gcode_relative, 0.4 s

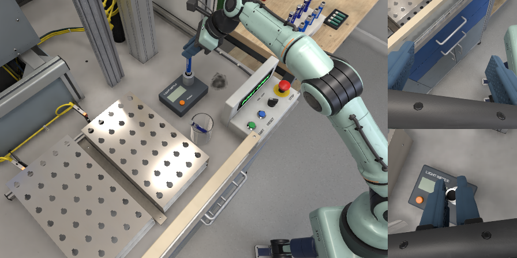R 445 -656 1041, 56 -13 -82, -22 -98 0, 15. L 290 60 1185, 5 -78 -63, -96 13 -23, 94. Camera 486 -64 1675, -6 -45 -89, -100 6 4

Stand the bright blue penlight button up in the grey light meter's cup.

T1 G91 G1 X0.1 Y-0.2 Z-4.5 A0.0 B0.0 C0.0 S6.0
T2 G91 G1 X0.0 Y0.1 Z0.0
